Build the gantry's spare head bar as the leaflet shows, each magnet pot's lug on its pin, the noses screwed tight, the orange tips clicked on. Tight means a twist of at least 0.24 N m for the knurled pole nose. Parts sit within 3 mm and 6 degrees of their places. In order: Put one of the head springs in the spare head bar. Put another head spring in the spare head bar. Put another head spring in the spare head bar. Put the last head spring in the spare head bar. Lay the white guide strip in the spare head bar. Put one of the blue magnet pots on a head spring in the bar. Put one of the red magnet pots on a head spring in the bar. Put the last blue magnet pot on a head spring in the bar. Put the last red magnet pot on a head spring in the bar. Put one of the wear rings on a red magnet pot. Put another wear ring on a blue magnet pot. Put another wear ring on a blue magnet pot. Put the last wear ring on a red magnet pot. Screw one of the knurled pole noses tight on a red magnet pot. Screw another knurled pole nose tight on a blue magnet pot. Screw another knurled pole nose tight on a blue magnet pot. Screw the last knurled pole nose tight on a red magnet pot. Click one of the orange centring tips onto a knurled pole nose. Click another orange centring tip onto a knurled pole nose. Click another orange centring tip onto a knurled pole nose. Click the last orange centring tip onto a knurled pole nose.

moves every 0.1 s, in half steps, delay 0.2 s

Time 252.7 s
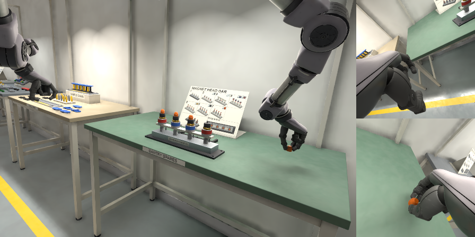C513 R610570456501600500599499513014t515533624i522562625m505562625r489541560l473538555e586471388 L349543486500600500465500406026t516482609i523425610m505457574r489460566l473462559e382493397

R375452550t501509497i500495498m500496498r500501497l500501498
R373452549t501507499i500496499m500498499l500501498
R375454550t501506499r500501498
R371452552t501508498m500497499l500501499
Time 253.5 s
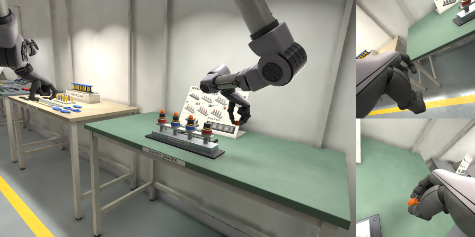C513 R559550475500600500599500513016t515532624i522562626m505562625r488543556l472540551e558498393 L349543486500600500465500406026t516482609i523425610m505457574r489460566l473462559e382493397

R384486546t500502499i500498499r500499503l500499502
R412506535t500503499r500499503l500499502
R451524519t501506499i500497499m500498499
R485524505t501510497i500495498m500496498r500500499l500500499
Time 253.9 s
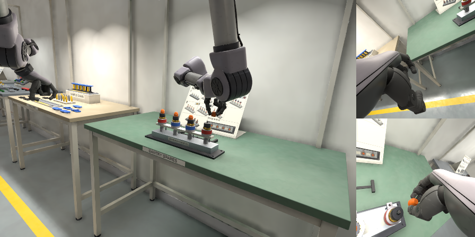C513 R536546484500600500599500513017t515530624i522562625m505562625r488542559l473539553e530509402 L348543486500600501465500406026t516482609i523425610m505457574r489460566l473462559e382493397

R494514501t501513496i499493498m500495497r500501498l500501498
Rt501512497m500495498
Rt501513496r500501498
Ri499492498m500494498l500501499
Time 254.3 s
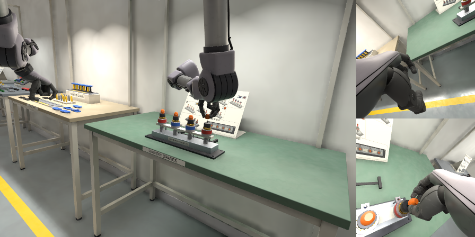C513 R534549485500600500599500513015t515532624i522562625m505562624r488542558l472540552e527509402 L349543486500600500465500406026t516482609i523425610m505457574r489460566l473462559e382493397

R503504499
R504510500
R504514500t502522492i499487496m500490496
R502514501t504532485i499482493m500485493
